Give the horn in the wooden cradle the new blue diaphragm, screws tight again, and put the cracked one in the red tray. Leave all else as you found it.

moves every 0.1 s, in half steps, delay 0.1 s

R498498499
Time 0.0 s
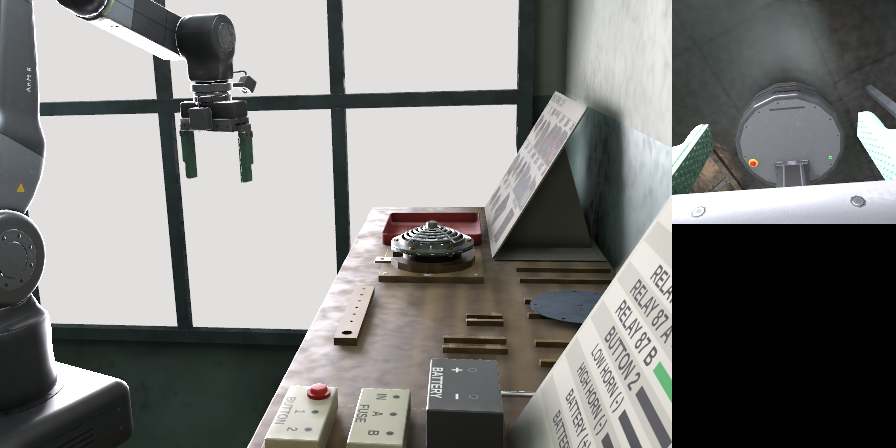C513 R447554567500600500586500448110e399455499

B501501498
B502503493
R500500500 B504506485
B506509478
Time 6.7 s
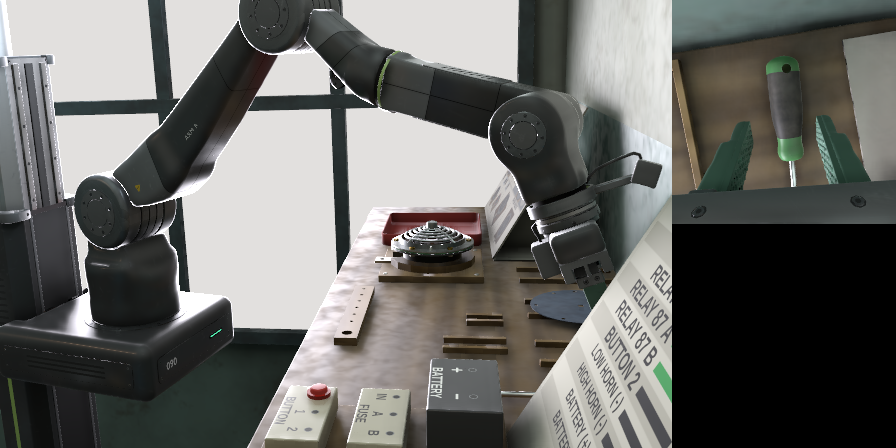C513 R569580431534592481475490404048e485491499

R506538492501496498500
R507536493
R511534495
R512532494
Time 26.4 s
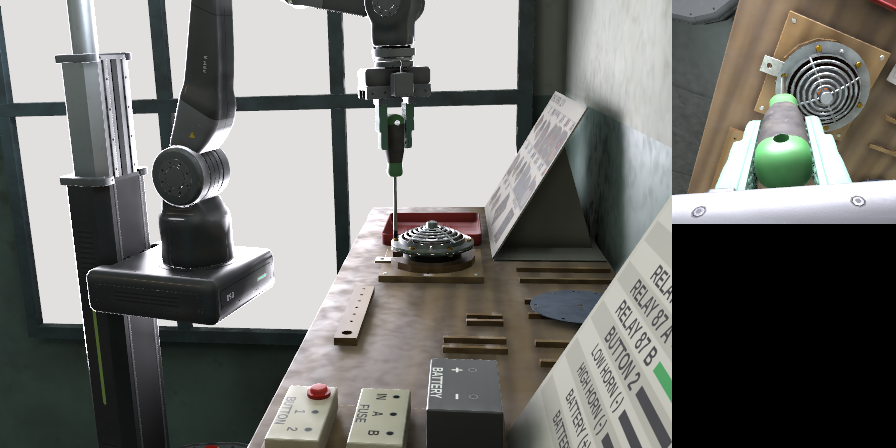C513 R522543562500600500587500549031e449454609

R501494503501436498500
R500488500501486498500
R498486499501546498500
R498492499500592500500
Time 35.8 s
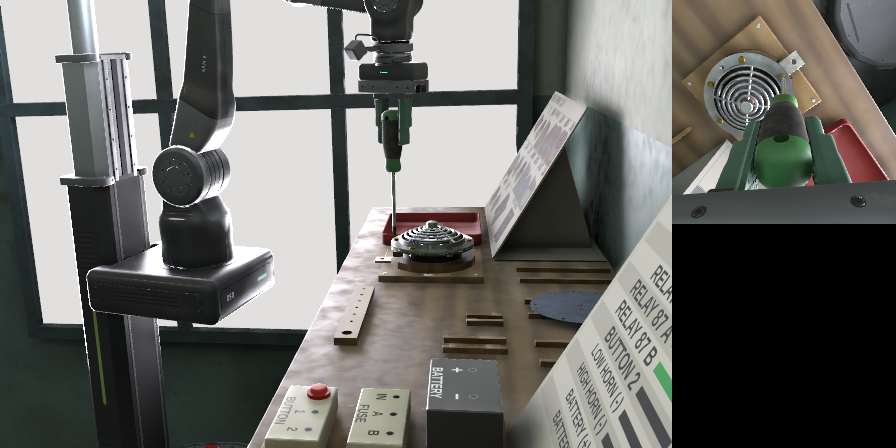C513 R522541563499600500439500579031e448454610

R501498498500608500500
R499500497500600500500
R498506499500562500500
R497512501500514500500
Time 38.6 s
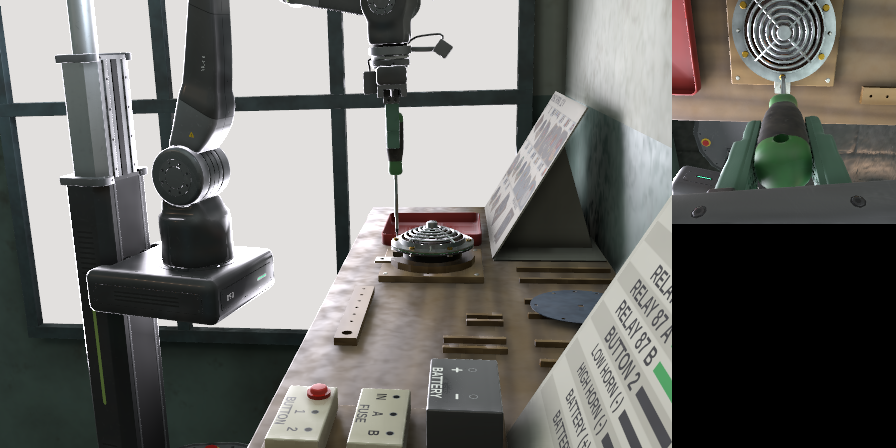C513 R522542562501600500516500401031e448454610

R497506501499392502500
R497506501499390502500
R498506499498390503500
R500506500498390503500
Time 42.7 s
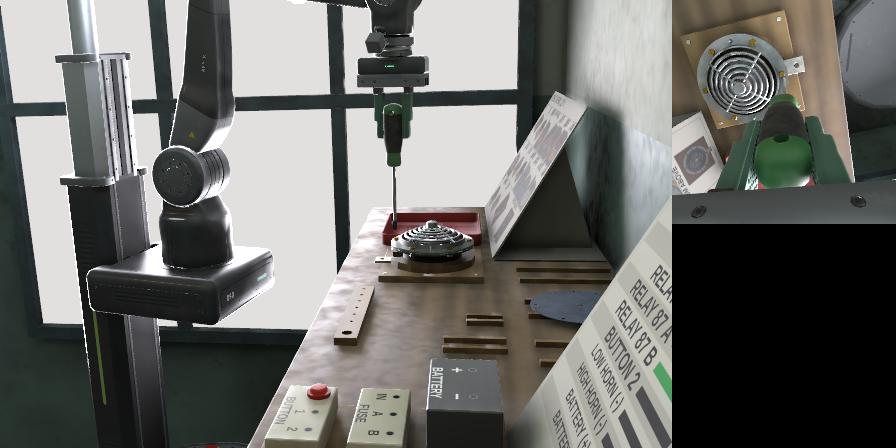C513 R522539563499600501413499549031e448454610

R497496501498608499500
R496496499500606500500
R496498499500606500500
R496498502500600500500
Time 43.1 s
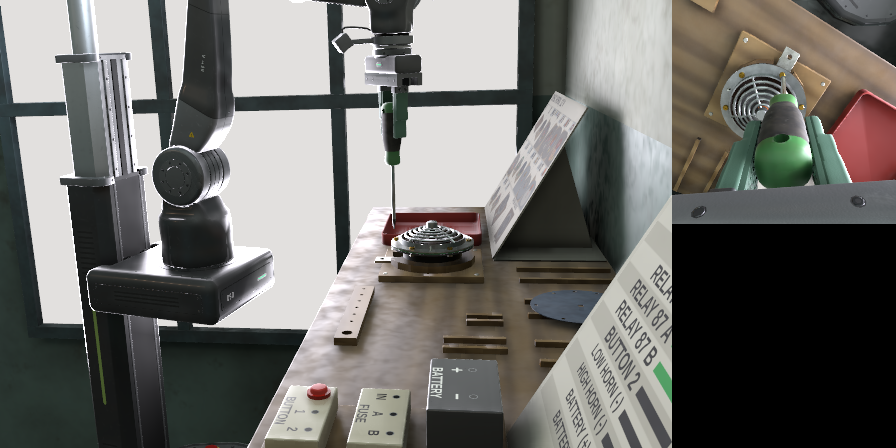C513 R522538562500600501477499597031e447454610

R496498502500562500500
hold
R499498502500504500500
R499498502
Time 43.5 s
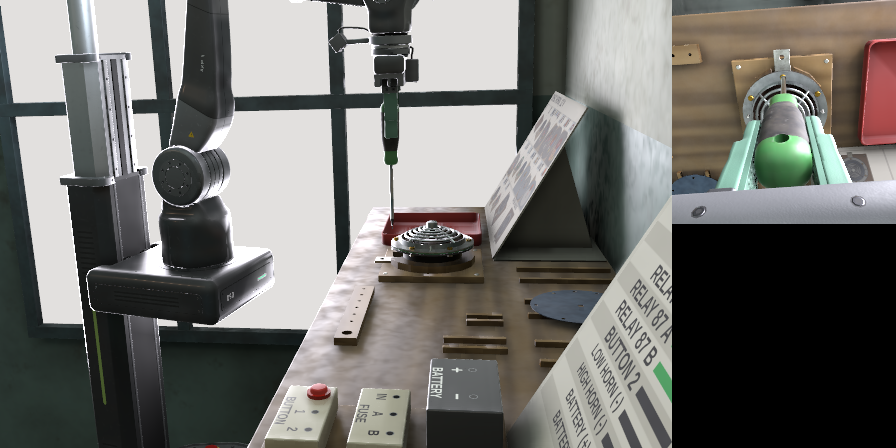C513 R521538562500600501514499599031e447454610

hold
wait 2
R503512499
R508522498
R506522499
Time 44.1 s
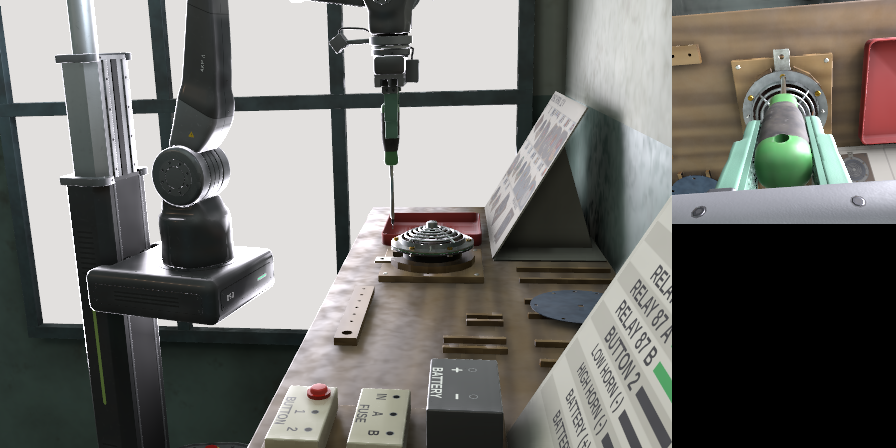C513 R522540562500600501515499599031e448454610

R500516500498492499500
R499508502498454499500
R499508502500414500500
R499508502500396500500
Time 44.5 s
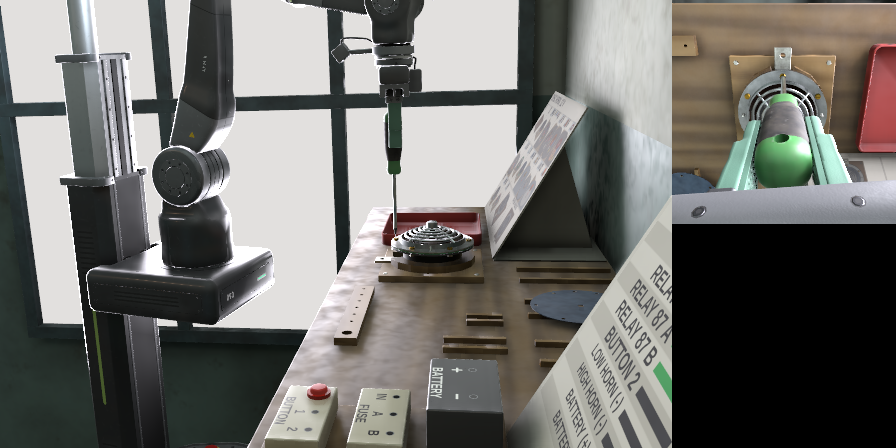C513 R523542562500600500491500600031e449454610

R499508502500392500500
R499508502500390500500
R497508501501390498500
R496508502501392498500
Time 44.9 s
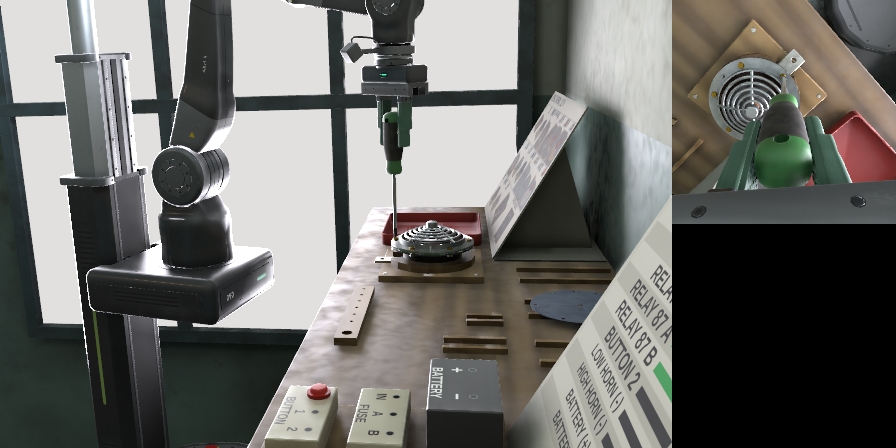C513 R522542563499600500420499561031e449454610

R496508502500392500500
R497508501500390500500
R497508501503390499500
R496508499502392501500
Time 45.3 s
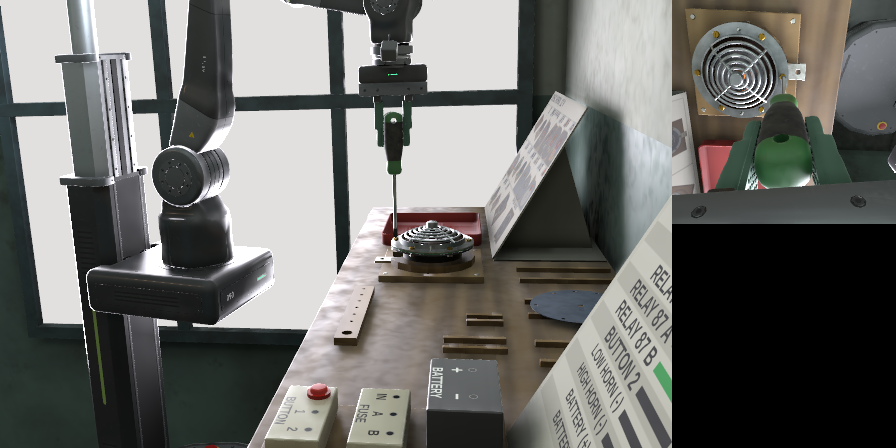C513 R522542563500600499402500482031e448454610

R496508499500392500500
R496508499502392501500
R496508499502392501500
R497508498502390501500
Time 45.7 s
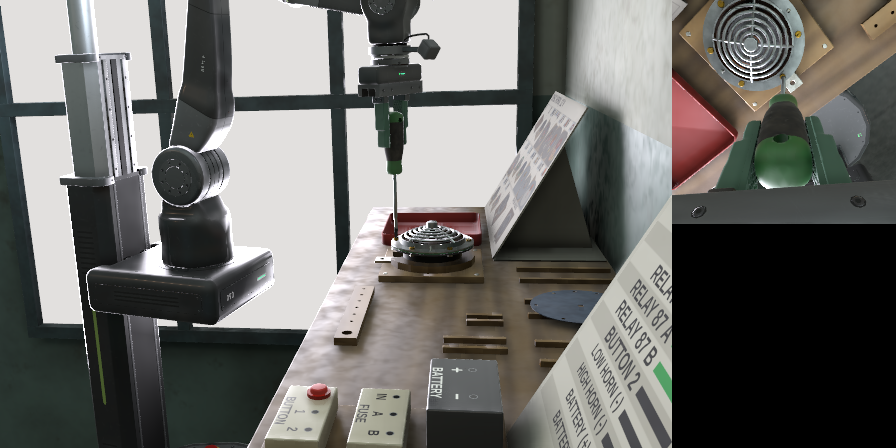C513 R522542562501600499446500416031e447454610

R498508499501390503500
R498508499501392503500
R498508499501392503500
R498508499499390502500
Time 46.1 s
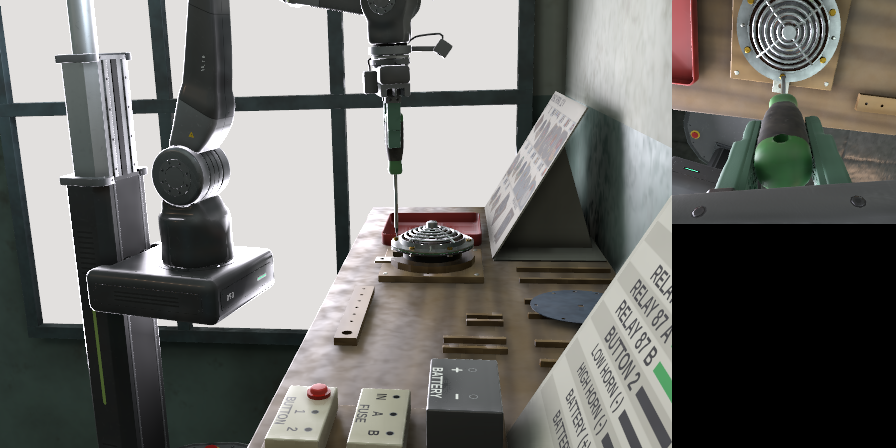C513 R522542562501600500526500403031e448454610

R498508499499390502500
R500508500499392502500
R500506500498392503500
R500506500499390502500
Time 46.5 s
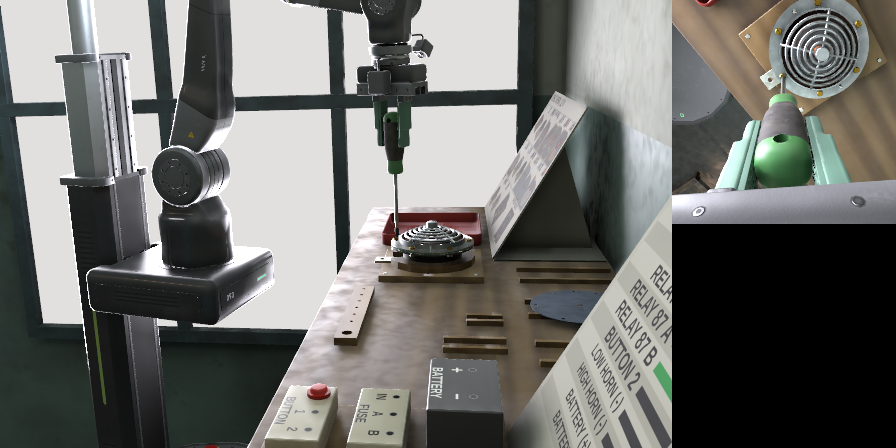C513 R522542562501600501589499454031e448454609

R500506500499390502500
R502506501499392502500
R502508501499392502500
R499508502497390501500
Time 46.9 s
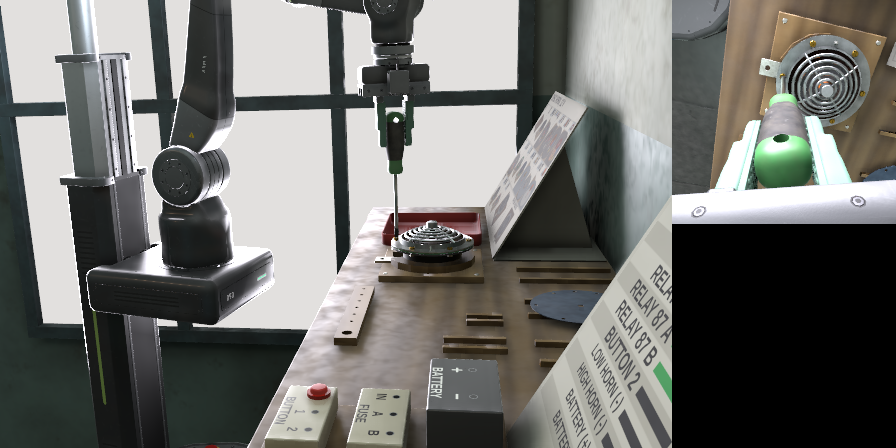C513 R522542562500600501594499534031e449454609

R499506502497398501500
R499500502497438501500
R500492500499486502500
R498490499500542500500
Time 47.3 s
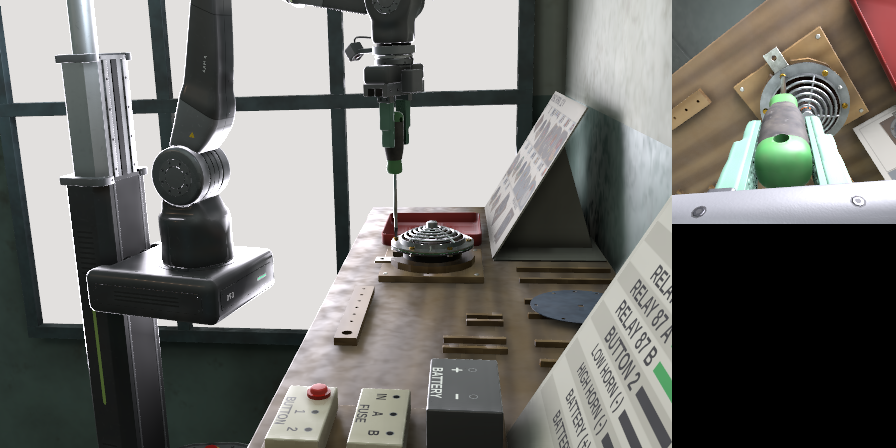C513 R523542562500600500560500580031e449454610

R496492499500586500500
R496496499500604500500
R497498498500606500500
R496498499500606500500
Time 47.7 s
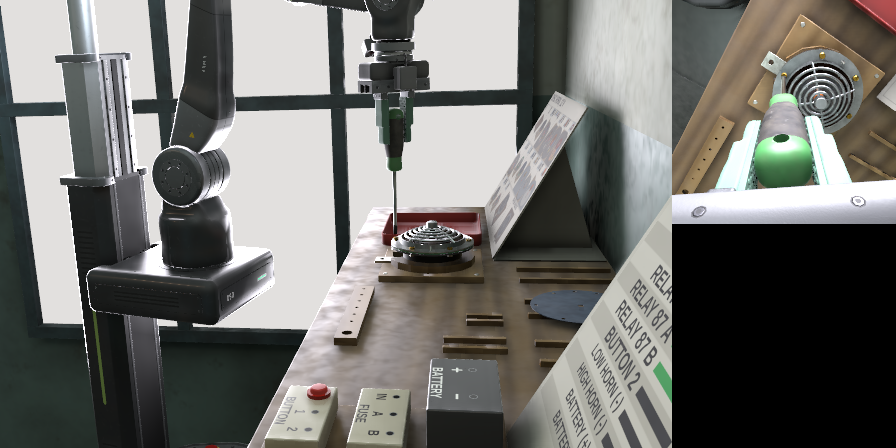C513 R522541562500600501596500528031e449454609

R497498501499608502500
R496498502499608502500
R496500502500606500500
R496498502500606500500
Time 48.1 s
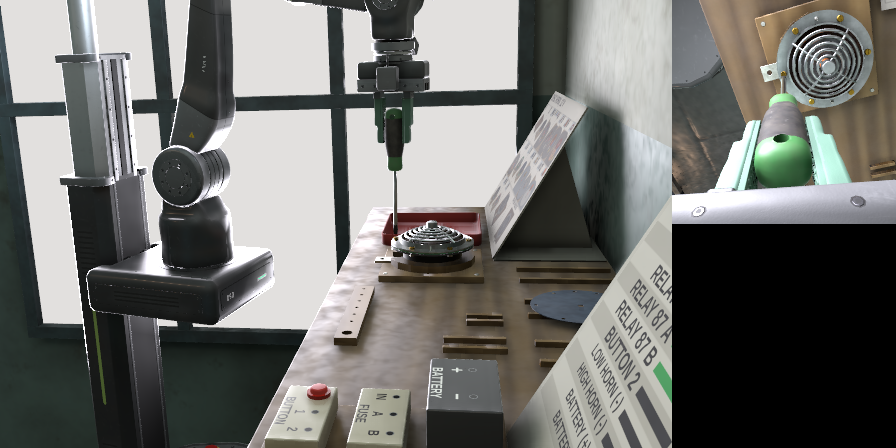C513 R522541562500600500586500448031e448454610

R496498502500608500500
R496498502500608500500
R497498505500608500500
R497498505500608500500
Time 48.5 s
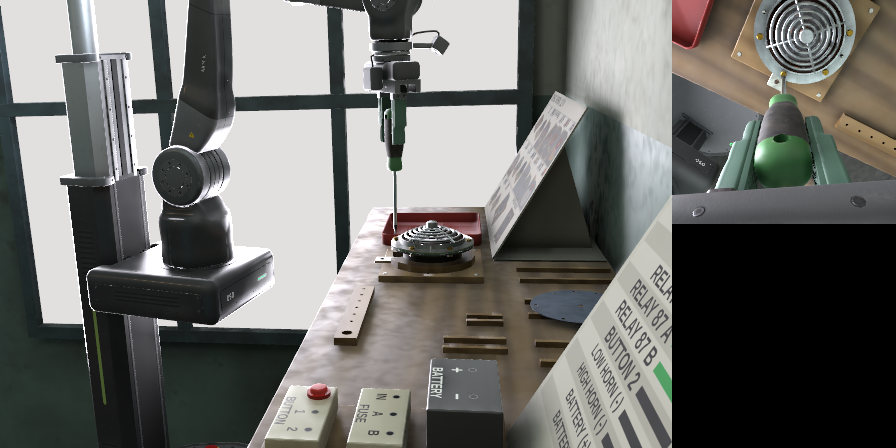C513 R521541562500600500520500402031e448454610

R499498504500608500500
R501500503500608500500
R501500503500606500500
R501498503500606500500
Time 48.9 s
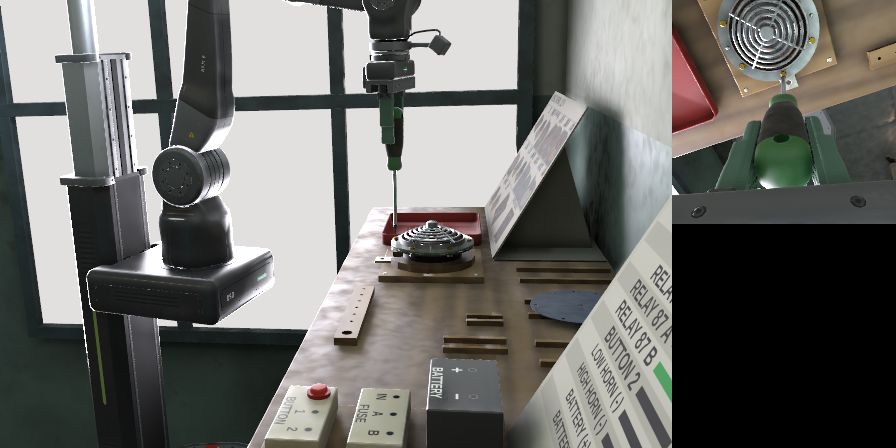C513 R522541563500600500441500419031e448454610

R501498503500608500500
R501500503500608500500
R501500503500608500500
R502498501500608500500
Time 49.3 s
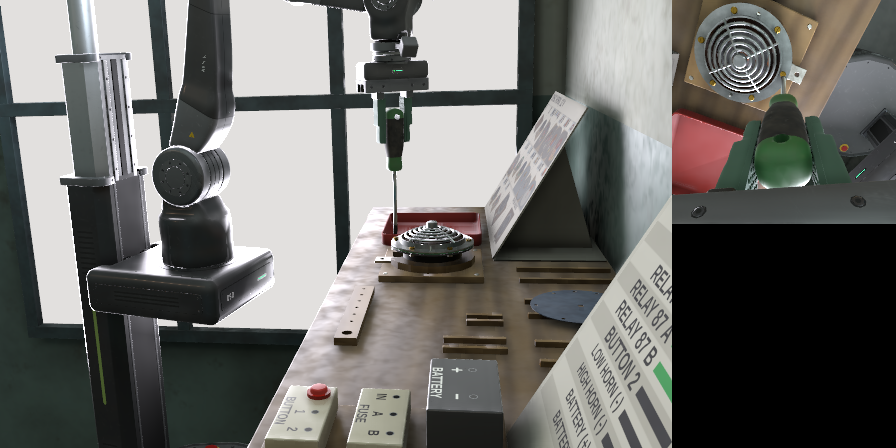C513 R522541563500600500401500489031e448454610

R500498500500608500500
R500498500500608500500
R501498498498606499500
R501498498498606499500
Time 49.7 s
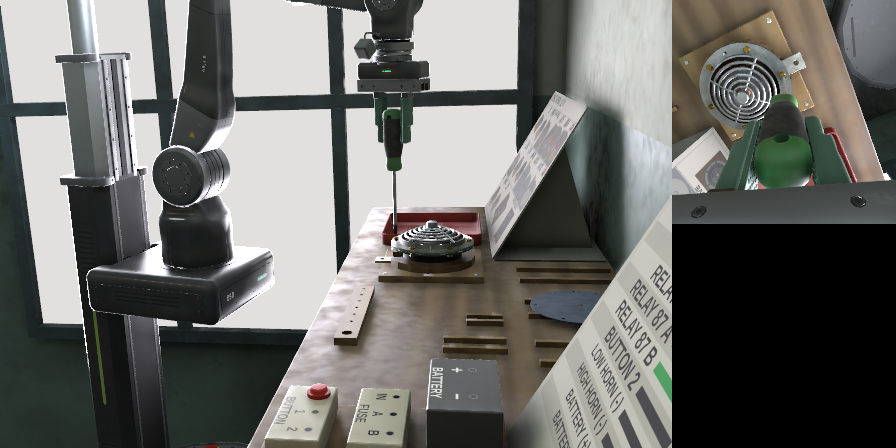C513 R523541563500600501425499566031e448454610

R500500500500608500500
R501498498500608500500
R499500497500600500500
R498508499500562500500
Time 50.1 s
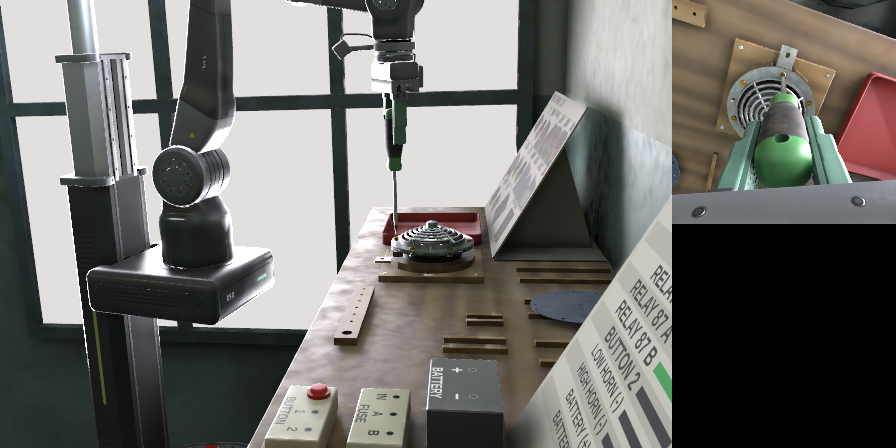C513 R523541562500600500496500600031e449454610

R499514502500514500500
R498510503500458500500
R497506505500412500500
R498506503500394500500
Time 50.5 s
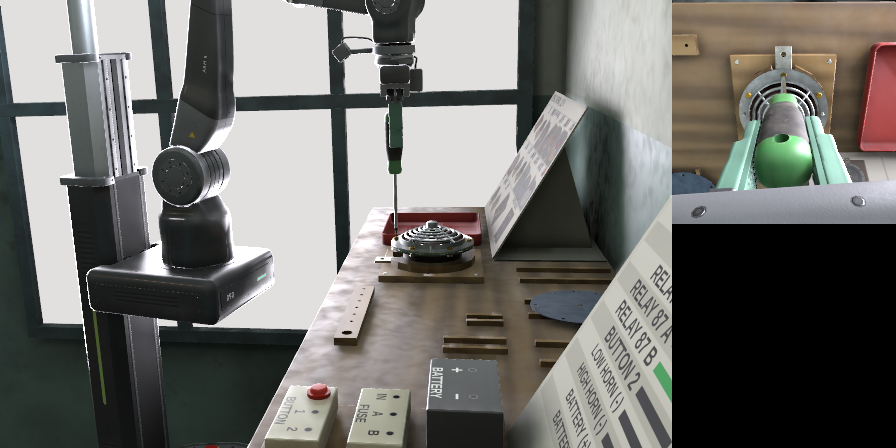C513 R523542562500600500491500600031e449454610

R498506503500390500500
R496506502500390500500
R496506502500390500500
R496506502500390500500
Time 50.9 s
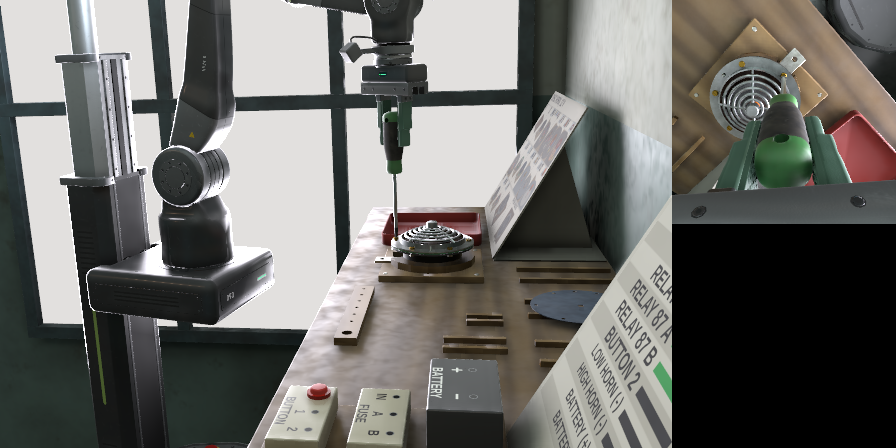C513 R523542563500600500421500561031e448454610

R496506499500398500500
R497506501500436500500
hold
hold
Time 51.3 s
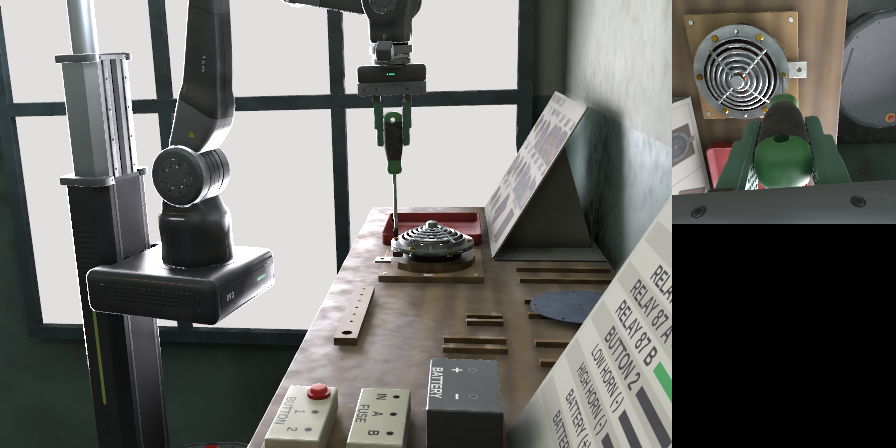C513 R522542563500600500400500507031e448454610

hold
R497506501500452500500
R496506499500406500500
R496506499500392500500
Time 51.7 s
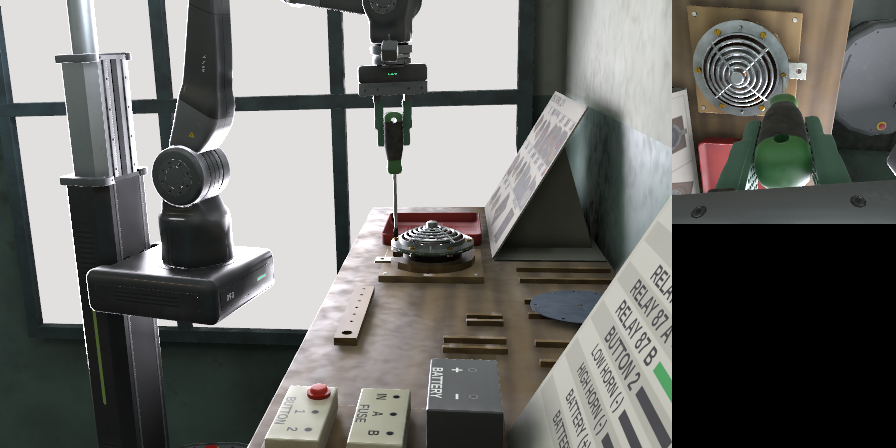C513 R522542563500600500402500482031e448454610

R496506499499390502500
R497506498499390502500
R497508498499390502500
R498506499499390502500
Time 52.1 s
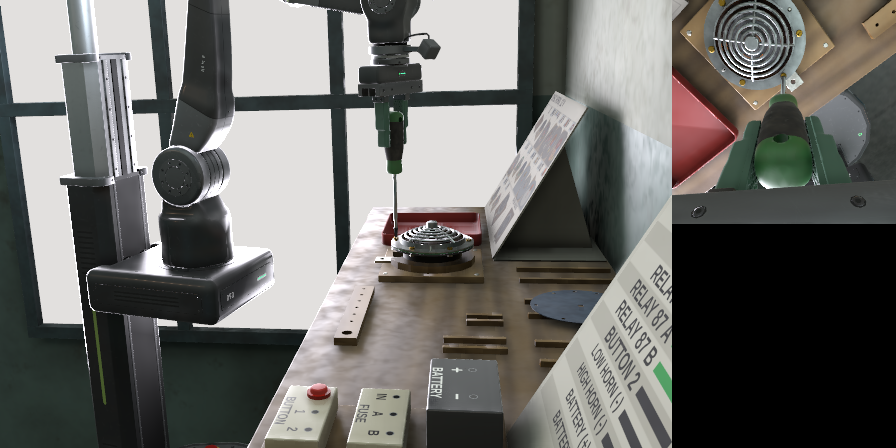C513 R522542562501600500446500416031e448454610

R499506497499390502500
R499506497499390502500
R498506499500390500500
R498506499500390500500
